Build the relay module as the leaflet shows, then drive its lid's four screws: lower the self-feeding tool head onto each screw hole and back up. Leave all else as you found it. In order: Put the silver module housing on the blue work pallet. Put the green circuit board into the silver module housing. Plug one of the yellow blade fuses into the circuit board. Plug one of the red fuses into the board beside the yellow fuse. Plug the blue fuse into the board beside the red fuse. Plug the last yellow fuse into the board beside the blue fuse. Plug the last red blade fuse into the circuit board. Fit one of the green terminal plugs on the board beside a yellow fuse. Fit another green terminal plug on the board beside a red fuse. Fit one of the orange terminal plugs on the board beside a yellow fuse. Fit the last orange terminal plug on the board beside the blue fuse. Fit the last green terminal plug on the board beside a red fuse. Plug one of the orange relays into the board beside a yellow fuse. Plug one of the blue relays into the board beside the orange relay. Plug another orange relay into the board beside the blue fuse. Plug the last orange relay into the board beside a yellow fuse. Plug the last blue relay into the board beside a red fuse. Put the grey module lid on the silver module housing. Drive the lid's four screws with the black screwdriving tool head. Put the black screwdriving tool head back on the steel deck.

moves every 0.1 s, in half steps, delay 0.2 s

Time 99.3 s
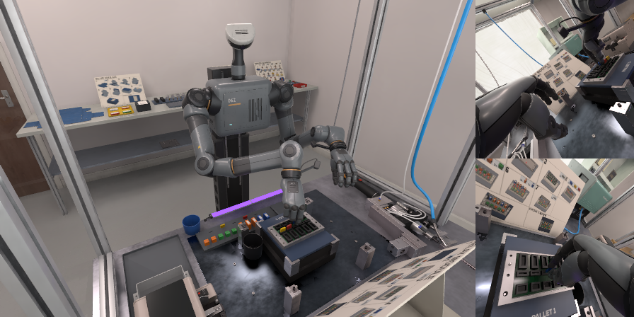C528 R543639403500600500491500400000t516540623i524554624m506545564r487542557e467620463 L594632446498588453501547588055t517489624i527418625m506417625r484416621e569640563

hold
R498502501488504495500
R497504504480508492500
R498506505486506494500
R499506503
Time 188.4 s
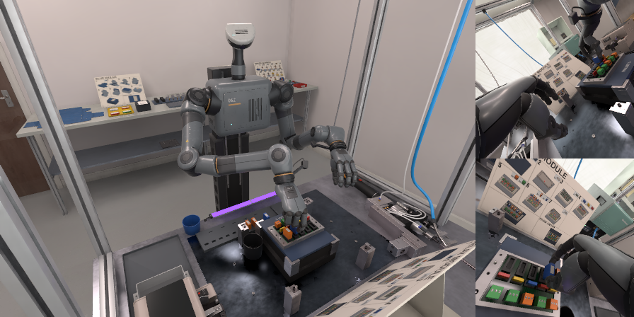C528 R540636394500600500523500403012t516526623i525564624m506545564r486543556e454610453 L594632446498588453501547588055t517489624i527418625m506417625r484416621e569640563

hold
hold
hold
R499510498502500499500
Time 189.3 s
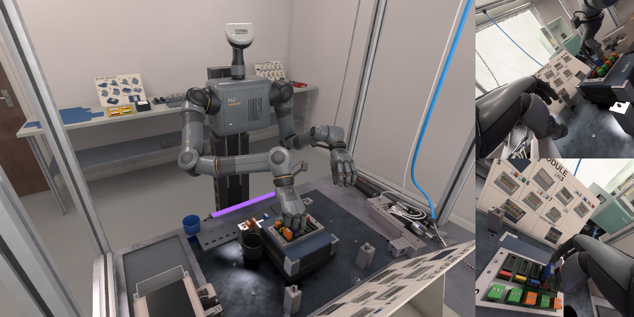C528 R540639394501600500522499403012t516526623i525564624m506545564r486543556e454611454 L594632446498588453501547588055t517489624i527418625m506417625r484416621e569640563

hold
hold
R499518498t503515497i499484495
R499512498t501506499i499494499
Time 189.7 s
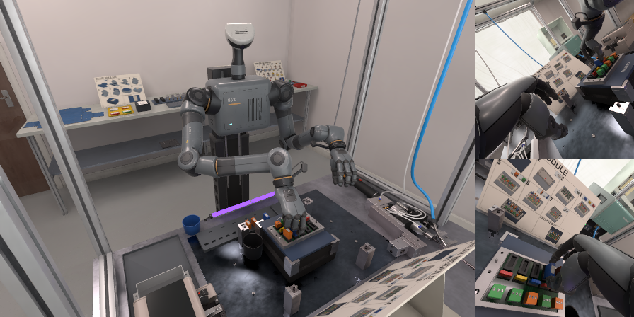C528 R541639394501600499522499403012t515526623i525564624m506545564r486543556e454612454 L594632446498588453501547588055t517489624i527418625m506417625r484416621e568640563

R499510498t501500500i500501500
R499506498t500499500i500501500
R498502501t500498500i500502500
R498492501t500498500i500502500
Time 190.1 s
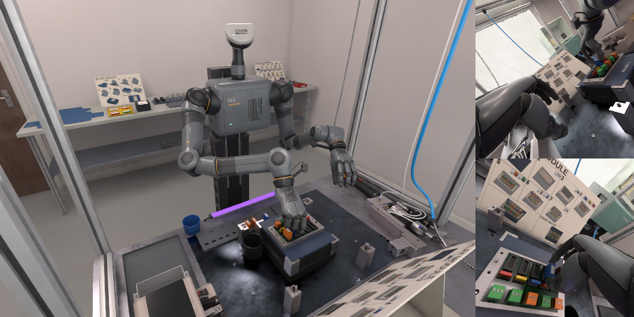C528 R541639394501600500522500402013t515525623i525565625m506545564r486543556e454612454 L594632446498588453501547588055t517489624i527418625m506417625r484416621e569640563

R499476498t500497500i500502500
R496464502t500497500
R479472520i500502500m500500501r500500501e476498497
R458488540500498500500t501499500i500502500m500499505r500499505
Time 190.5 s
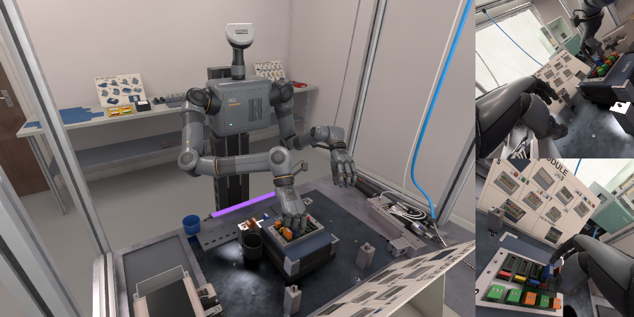C528 R540637394500600500522500403017t515523623i525568625m506545564r486543556e454611453 L594632446498588453501547588055t517489624i527418625m506417625r484416621e569640563

R440498554i500502500m500500506
R430498561t501500501m500500506r500499505
R428504565t501500501m500500506r500499505
R430510564m500499505r500499505
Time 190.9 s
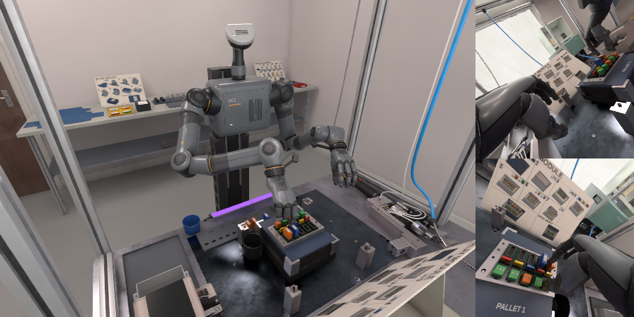C528 R532633402501600500523500403019t516522623i526570625m506544568r487542560e445613455 L594632446498588453501547588055t517489624i527418625m506417625r484416621e569641563

R431520563501498502500r500499504e426514543
R434532559e424510549
R440548554m500500501e429510553
R448562547e437508556
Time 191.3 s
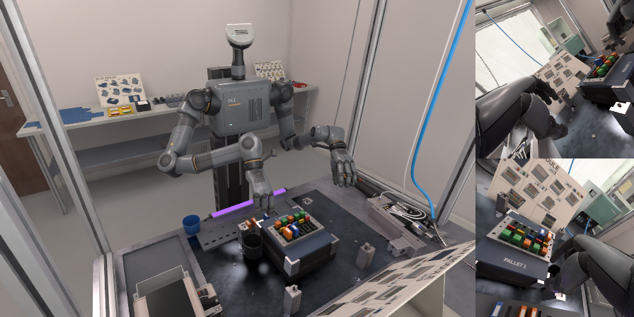C528 R517636415501600500524499403019t517521624i526571625m506544574r487541566e428618464 L594632446498588453501547588055t517489624i527418625m506417625r484416621e569640563

R464570535
R480572522
R489560510
R495542503
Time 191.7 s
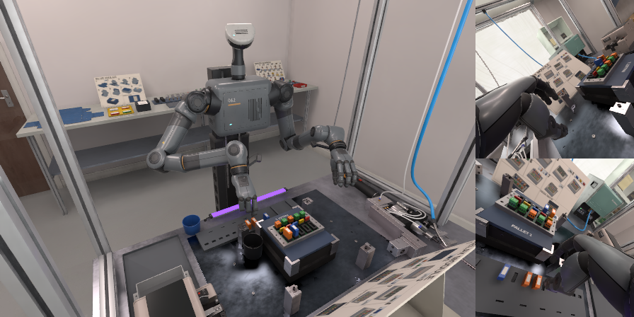C528 R506648426500600500524500403019t517522624i526571625m506544575r487540567e415620476 L594632446498588453501547588055t517489624i527418625m506417625r484416621e569640563

R497520499
R500506500
hold
hold
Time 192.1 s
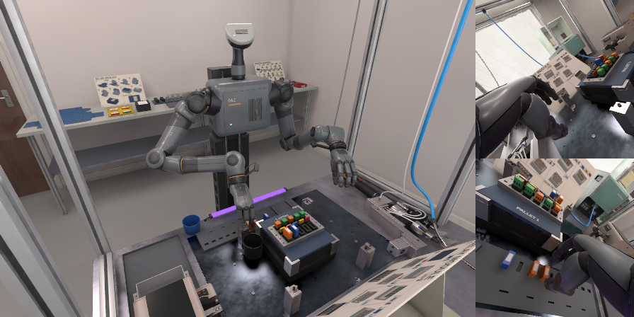C528 R504658427500600500524500403019t517522624i526571625m506544575r487540567e413621480 L594632446498588453501547588055t517489624i527418625m506417625r484416621e569640563

R502512499t500498500i500502500
R501522497
R501522497
R502518499
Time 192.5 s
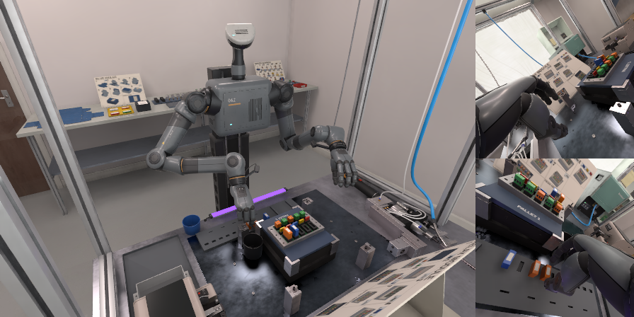C528 R504660427500600500524500403020t517521624i526571625m506544575r487540567e413621480 L594632446498588453501547588055t517489624i527418625m506417625r484416621e569640563

R500510500
hold
hold
hold
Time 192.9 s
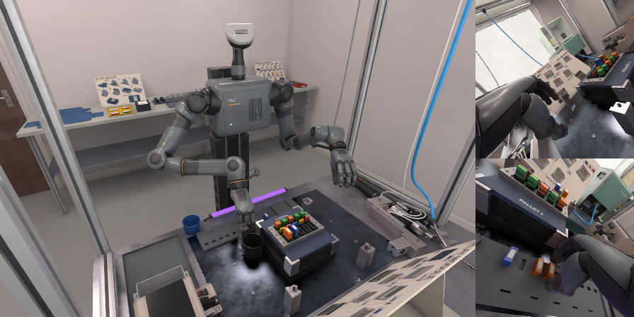C528 R504663426500600500524500403022t517520624i526572625m506544575r487540567e413622481 L594632446498588453501547588055t517489624i527418625m506417625r484416621e569640563

Rt500504500i500498500
Rt500506500i499496500
Rt500506500
Rt500505500i499496500
Rt501500500i499496500
Rt500499500i499496500
